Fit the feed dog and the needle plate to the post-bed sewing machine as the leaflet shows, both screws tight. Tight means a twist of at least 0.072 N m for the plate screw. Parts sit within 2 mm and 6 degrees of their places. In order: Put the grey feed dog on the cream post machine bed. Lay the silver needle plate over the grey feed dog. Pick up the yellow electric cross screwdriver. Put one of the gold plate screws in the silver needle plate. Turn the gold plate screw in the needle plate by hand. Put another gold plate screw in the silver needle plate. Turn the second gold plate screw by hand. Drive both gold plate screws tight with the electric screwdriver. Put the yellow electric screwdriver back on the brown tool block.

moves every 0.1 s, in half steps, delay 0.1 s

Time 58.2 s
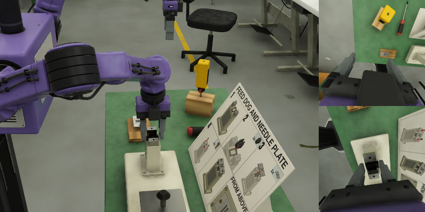C531 R499668472501600501599499512034e460580404 L513626579499600500502500400094e434549560

R500500500
hold
hold
R498500502
R496494502500500502507
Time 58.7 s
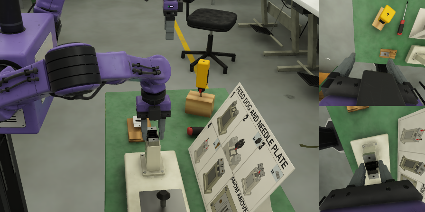C531 R499668472501600501599499512039e460580404 L513626579499600500502500400094e434549560

R496486500
R498472500500500502506
R500462500
R500454502500500500506
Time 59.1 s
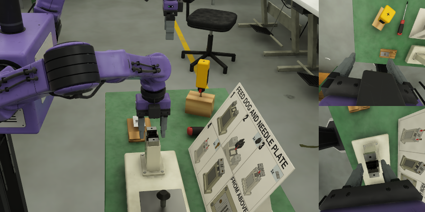C531 R498665472500600501599500512052e459579404 L513626579499600500502500400094e434549560

R500454502
R500464502
R500478500
R500490500
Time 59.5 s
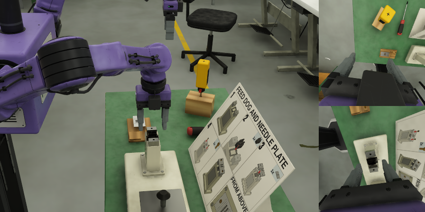C531 R498658473500600501599500512058e458577404 L513626579499600500502500400094e434549560

hold
hold
hold
R497498514
R496496530
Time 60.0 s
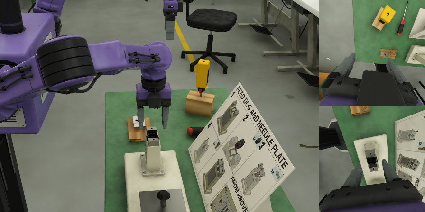C531 R498658473500600501599500512058e458576404 L513626579499600500502500400094e434549560

R493496552
R490496568
R487498583500500498500
R485500593
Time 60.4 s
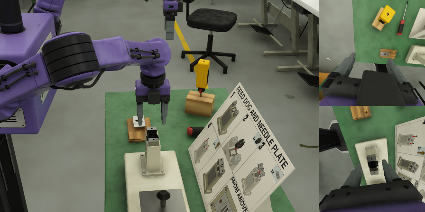C531 R497658480500600501599500512058e461576411 L513626579499600500502500400094e434549560

R485500597
R483502599
R483506599
R482512601
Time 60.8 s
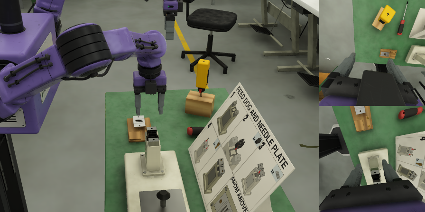C531 R495657495501600500599499512058e465576422 L513626579499600500502500400094e434549560

R480520603
R482526605502500500504
R480532603
R481534599502500500497e511524591
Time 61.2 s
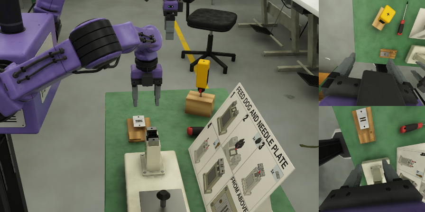C531 R492660510500600500599500512062e469579436 L513626579499600500502500400094e434549560

R481540593
R483544589
R484550581
R486552575
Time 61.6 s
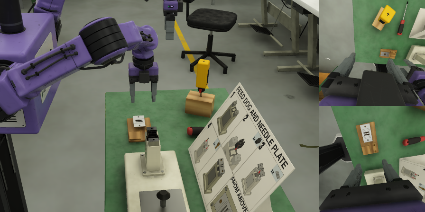C531 R489666525500600501599500511060e470584450 L513626579499600500502500400094e434549560

R486558567
R487566563
R489576557
R489584551
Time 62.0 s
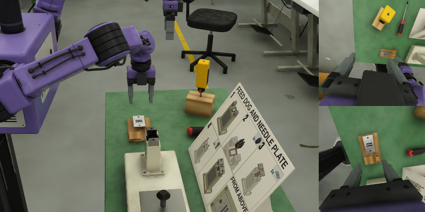C531 R487677537500600501599500511060e470591460 L513626579499600500502500400094e434549560

R494584544
R494578536
R497564526e500552528
R497548518
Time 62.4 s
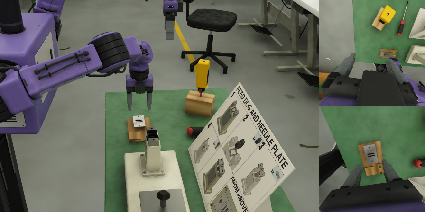C531 R486688542500600501599500511060e469600468 L513626580499600500502500400094e434549560

hold
R500516504
hold
R500502500
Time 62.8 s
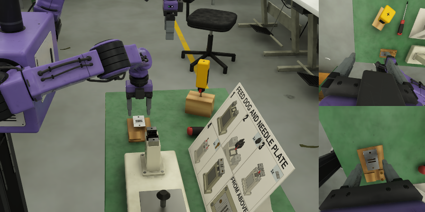C531 R486693544500600501599500511060e470604469 L513626579499600500502500400094e434548560

hold
hold
R500504500500500500503
R500510500500500500496
R500518500e502520498
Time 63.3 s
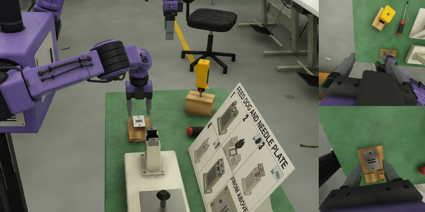C531 R486693544500600501599500511063e470604469 L513626579499600500502500400094e434548560

R500524500
R500530500e504532496
R500534500
R500534500500498498500e504536496
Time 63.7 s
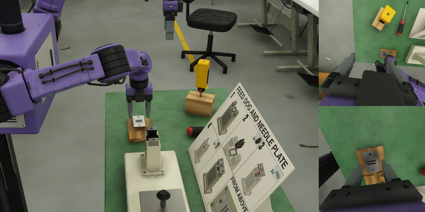C531 R486697544500600501599500512056e470608469 L513626579499600500502500400094e434549560

R500532500500498498503
R500524500
R500516502500500500494
hold
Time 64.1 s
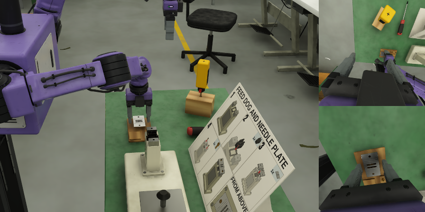C531 R486702544501600501599499512059e470612469 L513626579499600500502500400094e434549560

hold
R500502500
hold
hold
hold
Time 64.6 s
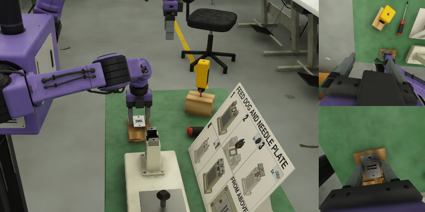C531 R486702544501600501599499512053e470613469 L513626579499600500502500400094e434549560

hold
R500500500500500500492
hold
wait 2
R498500500500500500491
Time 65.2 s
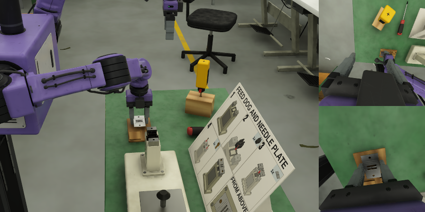C531 R486702545501600501599499512045e470613469 L513626579499600500502500400094e434549560

hold
hold
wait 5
R500486498
R500470498
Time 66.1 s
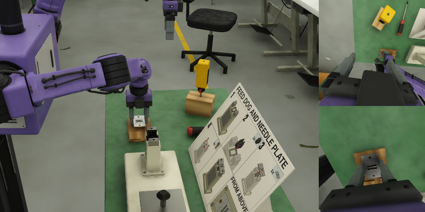C531 R486702545501600501599499512044e470613469 L513626579499600500502500400094e434549560

R502448496
R500432496502500500500
R505418490
R505410482
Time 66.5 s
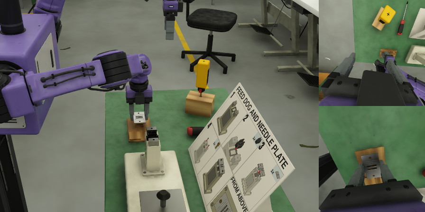C531 R486695544501600502599499512044e471607466 L513626580499600500502500400094e434549560

R508406472
R506406462
R507410452
R507414446
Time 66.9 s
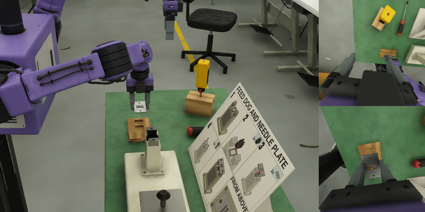C531 R487681540501600502599499512044e472598459 L513626580499600500502500400094e434549560

R511422443
R511428439
R514436435
R514442429
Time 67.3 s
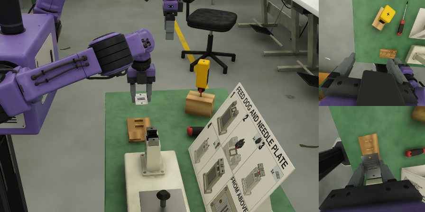C531 R489669531501600502599499512044e472590450 L513626579499600500502500400094e434549560

R516446421
R517450415
R517456409
R515462405
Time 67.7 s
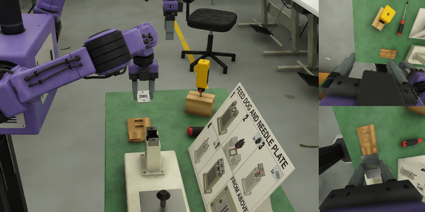C531 R491660518501600502599499512044e471585437 L513626579499600500502500400094e434549560

R515470403
R513478401
R513486403
R513494403
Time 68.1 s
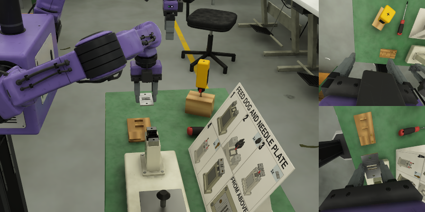C531 R493656505501600502599499512044e469582424 L513626579499600500502500400094e434549560

R513500405
R515502407
R515504407
R515506407
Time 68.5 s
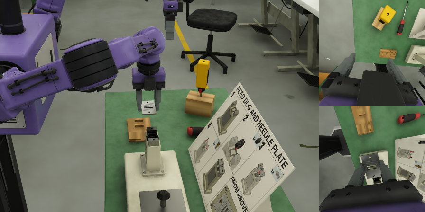C531 R496656490501600502599499512044e465583411 L513626579499600500502500400094e434549560

R513508413
R510510420
R507508438
R507508454
